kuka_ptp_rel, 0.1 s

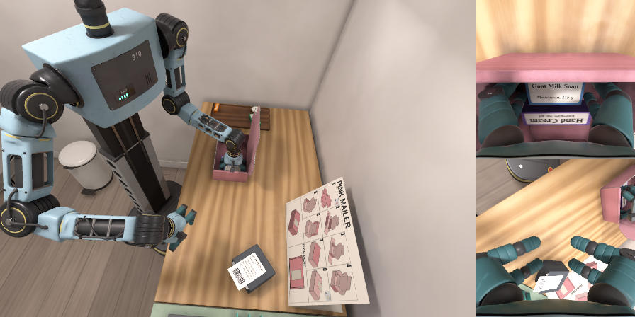R joints 14 43 -28 103 67 -82 -62, 422 -186 184, -1 44 -90, -1 90 44, 36, tips 19 -26 111, 19 26 111, -19 26 110, -19 -26 111. L joints -5 -9 2 90 -9 -85 26, 378 198 28, 0 0 -100, -88 -47 0, 95, tips 19 55 131, 19 -56 131, -19 -56 131, -19 55 131. Torso joints 887. Base. Camera 689 -361 950, -28 54 -79, 85 53 6

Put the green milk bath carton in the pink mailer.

R: GRIP(36.3)
L: PTP_REL {A1 -0.10, A2 -0.05, A3 -0.05, A4 0.41, A5 -0.04, A6 -0.30, A7 -0.01}
L: GRIP(95.6)
